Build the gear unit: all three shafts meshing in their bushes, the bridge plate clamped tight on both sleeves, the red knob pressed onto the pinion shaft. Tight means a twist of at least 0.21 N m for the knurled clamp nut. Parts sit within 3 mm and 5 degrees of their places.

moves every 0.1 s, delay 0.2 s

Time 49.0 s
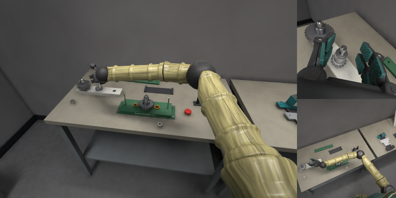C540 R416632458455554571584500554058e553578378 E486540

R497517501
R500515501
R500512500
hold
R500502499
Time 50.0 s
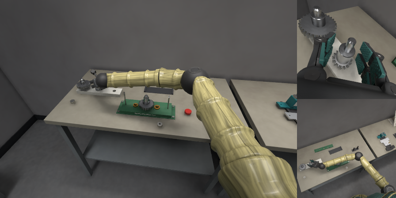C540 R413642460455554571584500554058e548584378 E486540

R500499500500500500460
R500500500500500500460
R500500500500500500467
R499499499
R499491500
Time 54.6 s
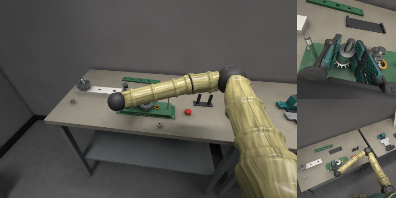C540 R481640418526555579595500469032e582581375 E486540

hold
hold
hold
hold
hold
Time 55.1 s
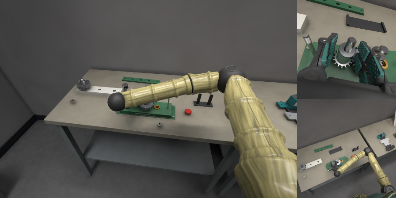C540 R481641418526556579595500469048e582581375 E486540

R499490500500500500510
R499479499500499500500
R500468499500497500500
R500462500500495500500
R497454502501492500500e516477495
R491452503501488500500e513478495
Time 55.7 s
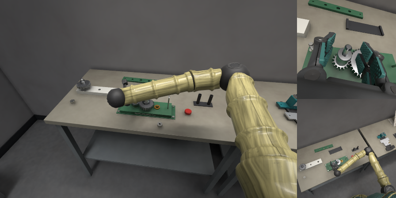C540 R481633418524556579596500471058e584577374 E486540

R478461510501486500500
R463473518501485500500
R454490522500485500500
R451496523501486500500
R452502523501487500500
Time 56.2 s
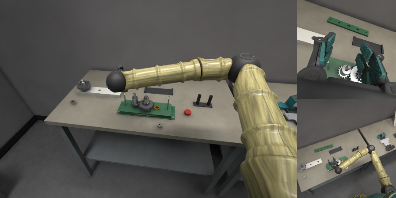C540 R472613422506555583600500492058e586567373 E486540

R452505522501488501500
R452506523501488501500
R451507523501487500500
R452507522501487500500
R452508522501488501500e471510503
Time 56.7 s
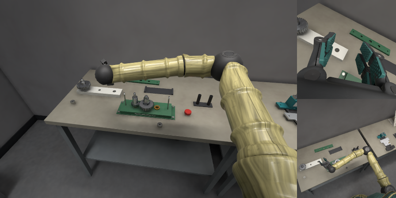C540 R446613435487554583599500515058e571567376 E486540

R452508522501488501500e468513503
R452508523500488500500
R453506522501488500500
R454507521501488501500
R455508520501489501500
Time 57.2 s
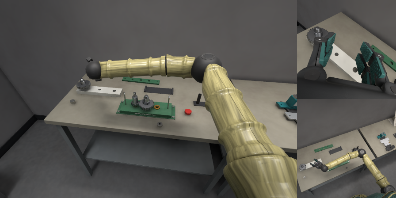C540 R421616447470554579593500536058e554570377 E486540

R457509520501489501500
R461509518501490501500
R467508516501491500500
R478510510501493500500
R489512504500495501500
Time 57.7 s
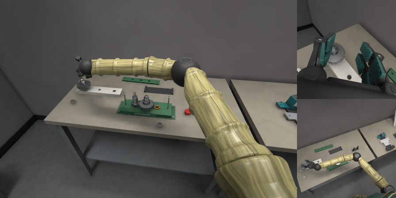C540 R397620458454553572584500554058e535574376 E486540

R497510501
hold
hold
hold
R496495498
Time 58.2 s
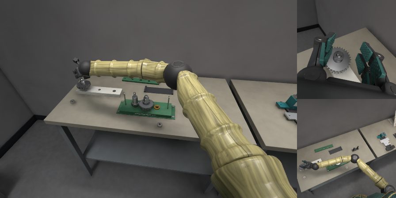C540 R391624461449552568580500560058e529577375 E486540

R493492497500499500500
R493497497
R496506498
hold
R500503500
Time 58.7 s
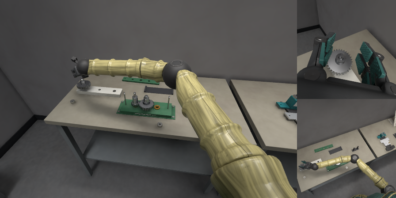C540 R389622460448552568579500561058e528576375 E486540

hold
hold
R497505502
R495512505
R494518506501499500500
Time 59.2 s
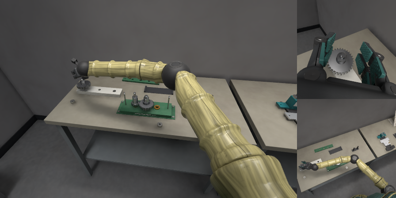C540 R389624460448552568579500561058e527577375 E486540

R495519506
R498519504
R499517502
R499514500
R500511499
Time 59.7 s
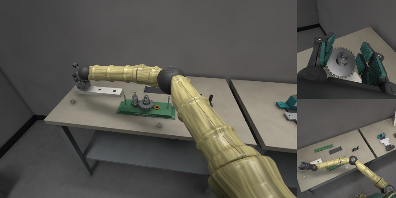C540 R386633463447552568579500561058e523582374 E486540

R500506500
R500502500
hold
hold
R500499500500500500460
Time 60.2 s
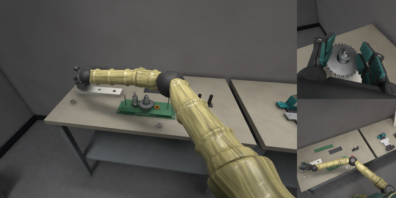C540 R386638463447552568579500561058e522585374 E486540

R500499500500500500460
R500499500500500500460
R500500499500500500465
R499498499e501504500
R499491499e502497500
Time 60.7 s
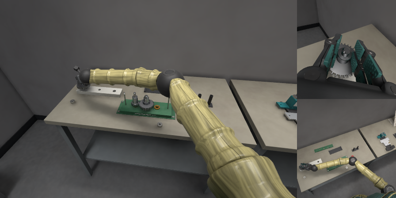C540 R386638463448552568579500561033e522585374 E486540

R500481499e502488501
R500468499e501482502
R503461498501501500500e505480502
R515459493501502500500
R528463488500503500500
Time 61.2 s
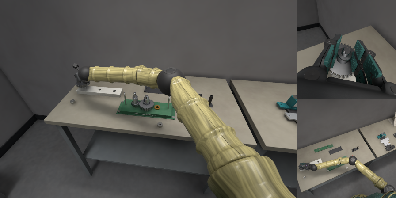C540 R386633463448552567579500561033e523582374 E486540

R541470484500504501500
R547479481501503501500
R549484481501503501500
R550487481500503500500
R550487480500503500500e553495499
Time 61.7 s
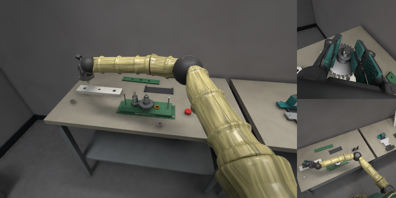C540 R402616456452552570582499557033e541571377 E486540

R550487479501503501500
R550488479501503501500
R550488480501503500500
R550488480500504500500
R550488480500504501500
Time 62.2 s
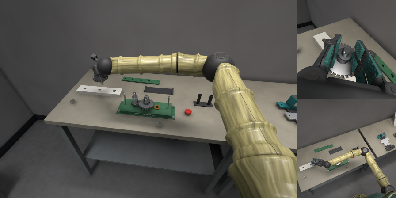C540 R428612446455552573585500552033e569568376 E486540

R550487480501503501500
R550487480501503500500
R550488479501503500500e547498483
R550488479500503500500
R550488479500503500500
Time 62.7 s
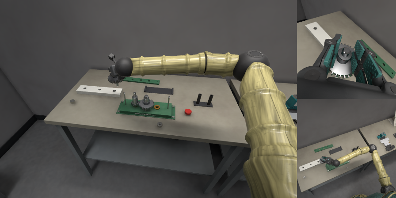C540 R455607435460552575588500547033e594564370 E486540

R550487480501504501500
R550488479501504501500
R550488479501503500500
R550490479501503500500e545504470
R550493479500504500500
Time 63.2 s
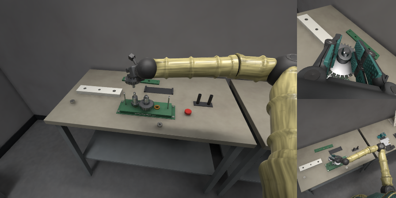C540 R482602424464552578591500542033e619563359 E486540

R550500480500504500500
R547507481501504500500
R535524485501504500500
R521538491501504500500
R508544496500504500500
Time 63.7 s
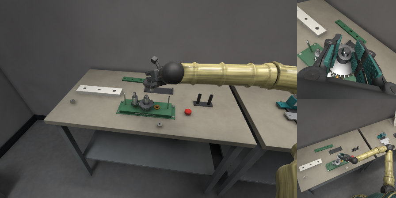C540 R508602414470552580593499536033e642565342 E486540

R502539498
R500527497500501500500
R500517497e500511501
R500506497
hold
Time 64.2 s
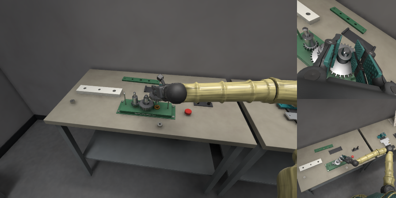C540 R514622412474552581595499531033e644574340 E486540

hold
hold
hold
hold
R500503500501500501500
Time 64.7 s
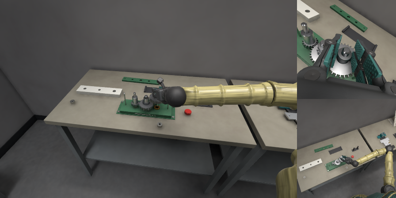C540 R514625412474552581595499531033e644576341 E486540

R501508500502500502500
R501510499
R501507498
R499505498
R499504498
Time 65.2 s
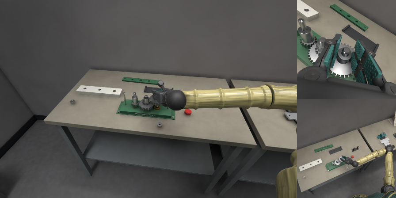C540 R514630412473550582595500531033e644578340 E486540

R499505499
R500506499
R500506499
R499506499
R499503499
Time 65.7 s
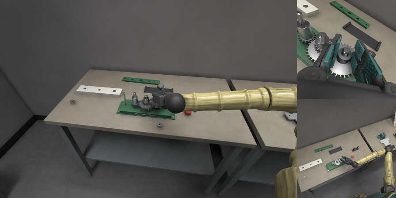C540 R514634412473551582595501531033e644580341 E486540

hold
hold
R499502500500500500515
hold
R500501499
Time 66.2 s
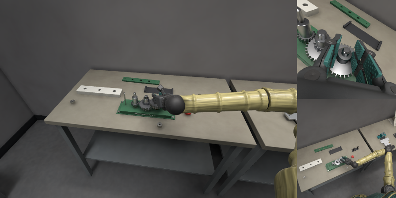C540 R514635413473550582595500531033e644581341 E486540

hold
hold
hold
R499490500
R501480500
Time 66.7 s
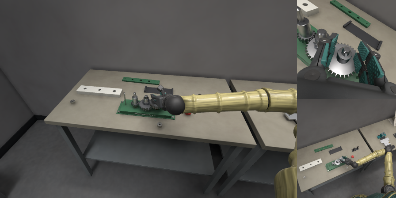C540 R514636413473550582595500531048e644581341 E486540

R510472501499503500500
R522469503499506499500
R536472507498508499500
R546479509497509500500e524496473
R552486510497510500500
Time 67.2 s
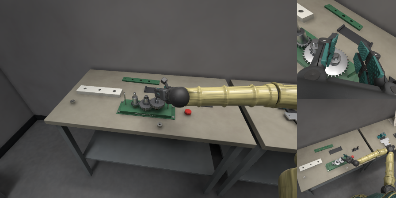C540 R521624414478551583597500526048e647576338 E486540

R554494509498511500500
R553497509498511499500
R552500509498510499500
R551501509498510500500
R549504509498510500500
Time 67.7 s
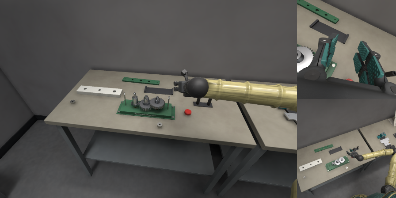C540 R549619419494556583600501507048e659575323 E486540

R546507508498509499500
R542510507498509499500e511507482
R537514506498508500500
R530518505498507500500
R522516504498506499500
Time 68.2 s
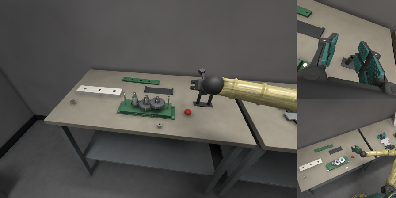C540 R574622423507559581600501490048e667576311 E486540

R514512502499504499500
R507505501
hold
hold
R499500499
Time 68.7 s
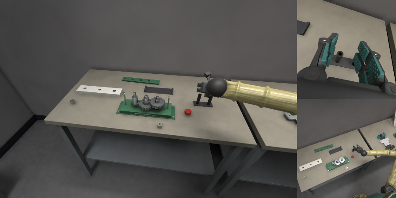C540 R583629425513560579599500483048e669578307 E486540

R499501500
R498507505
R496513510
R495519511
R496521508
R498518504
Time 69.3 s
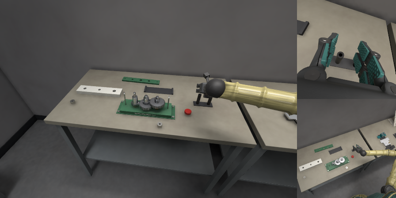C540 R583632427514560579599500483048e668578310 E486540

R498514500500500501500
R499508499
hold
hold
hold
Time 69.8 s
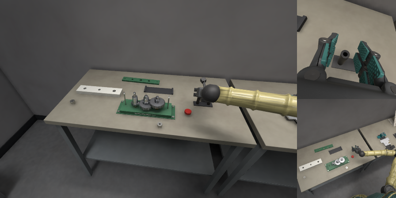C540 R582641429513560579599500483048e666579313 E486540

hold
R499499500500500500460
R499499500500500500460
R499499500500500500460
R499499499500500500471
hold
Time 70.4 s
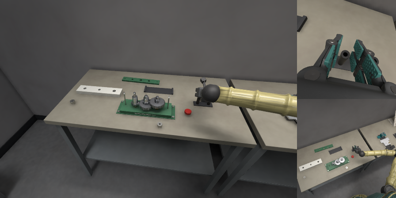C540 R582641429513560579599501483019e666579313 E486540

hold
R499498500
R499490500
R499481500
R499475499
R497473499
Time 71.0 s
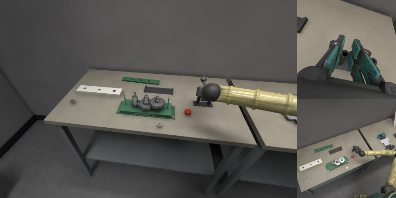C540 R582638429513560579599500483019e666579312 E486540

R486474499500499499500
R472476498500496499500
R459479498500495500500
R451482497500494500500e484496526
R446484497500493500500
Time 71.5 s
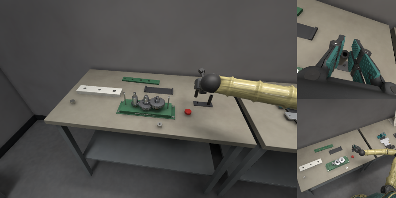C540 R574625428510561579599500487019e665576314 E486540

R446486497500492500500
R447485497500492500500
R447486496500493500500
R446486496500493500500e474493530
R446486496500493500500e472495530
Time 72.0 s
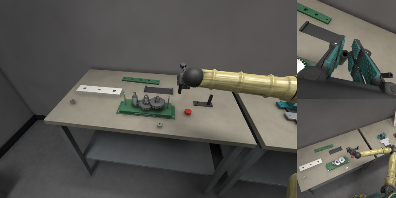C540 R546617427500561579600500500019e654572329 E486540

R446486496500493500500
R447487496501493500500
R447486497501492500500
R447486496500492500500
R446485496500493500500
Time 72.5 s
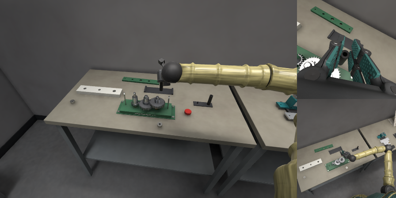C540 R517610425490560579599500513019e639568345 E486540

R446486496500493500500e465491524
R446487496500493500500e464495523
R447488496500492501500
R447488496500492501500
R447491496500493500500
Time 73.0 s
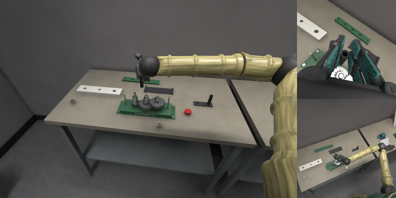C540 R488603423480561577597500526019e619562359 E486540

R452499496501494500500
R461507497501494500500
R478512498
R492514499
R499510500
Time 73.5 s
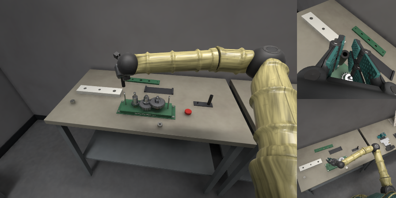C540 R464602422471560574593500537019e600559368 E486540

R500503500
hold
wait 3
R500499500
hold
R500499500
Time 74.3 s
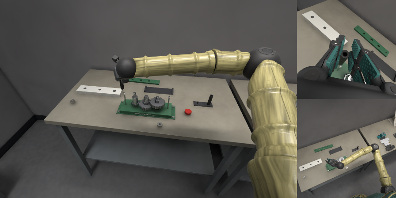C540 R463605422470560574593500537019e598561369 E486540

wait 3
R504506497500500501500
R507512494e509511498
R506513495
R503512497
R500510499
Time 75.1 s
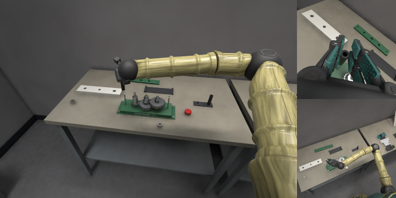C540 R465608421470560574593501537019e600563368 E486540

R499508500
R500505500
hold
hold
hold
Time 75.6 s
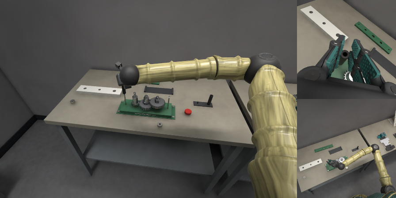C540 R465613420470560574593501537019e601566368 E486540

R500507500
R500516500
R500524500
R500527500
R500529499
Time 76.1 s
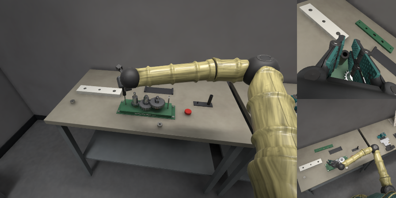C540 R465617420470560574593501537019e601567368 E486540

R500529499
R500526500e500517501
R500522499
R500516499
R500512499
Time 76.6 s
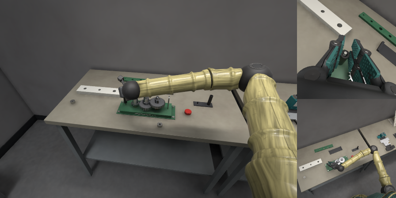C540 R465633420470560574593501537019e600576369 E486540

R500505500
hold
hold
R500502500500500500517
hold
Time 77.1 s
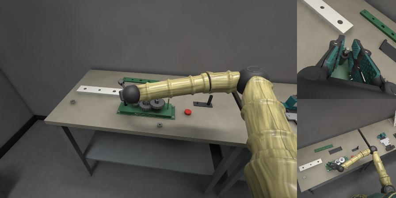C540 R465636420470560574593501537019e599579370 E486540

R500501500
hold
hold
hold
hold
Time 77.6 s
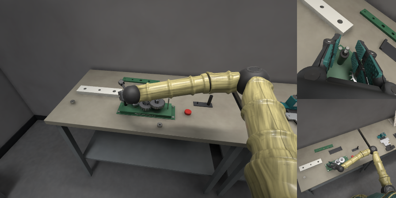C540 R465637420470560574593501537036e599579369 E486540

R500490499
R500479499
R499466500
R499460500
R500457500
R500460500e504480497
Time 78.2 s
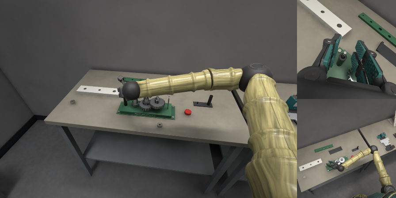C540 R465629420470560574593501537036e600575369 E486540

R500468500e501488498
R500479500e500492499
R499489500e501493499
R499497500
hold
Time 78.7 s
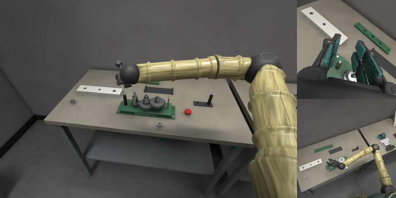C540 R465610420470560574593501537036e601565368 E486540

hold
B500500499
B500500490
B500500474
R502499500 B500500457
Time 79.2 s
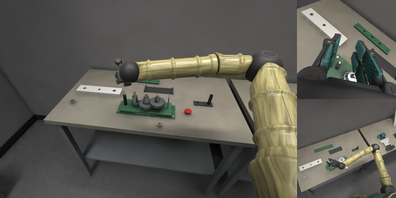C540 R465609420470560574593501537036e601563368 E486540

R504499500 B500500444
B500500437
B500500437
B500500444
B500500456
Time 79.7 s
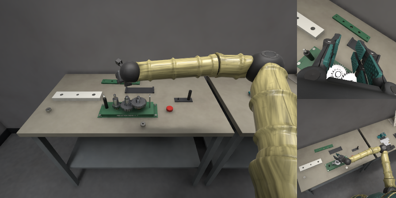C540 R466609420470560574593501537036e601563368 E486540

B500500472
R497500499
R496500499
hold
hold
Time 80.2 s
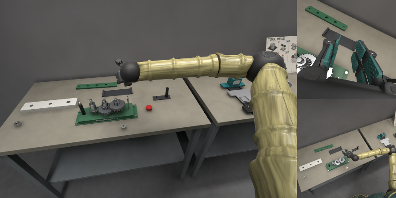C540 R466608420469560574593501537036e601564368 E486540

hold
R508502502500501500510
R516504505500502500500
R527507508500503500500
R535509511500504500500
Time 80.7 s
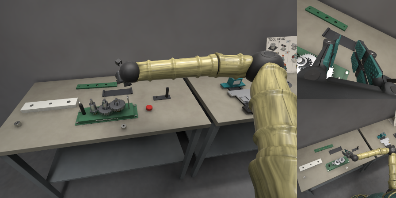C540 R467609420470560574593501537036e602564367 E486540

R541511513500505500500
R544512514500505500500
R545512514501505500500e532511483
R546511514501506500500e532512482
R546512514500506499500
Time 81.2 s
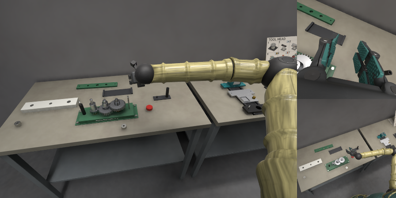C540 R486614427476560577596501529046e616566361 E486540

R545512514500505499500
R543511514500505500500
R542511513500505500500
R540511512500505500500
R538511512500505500500
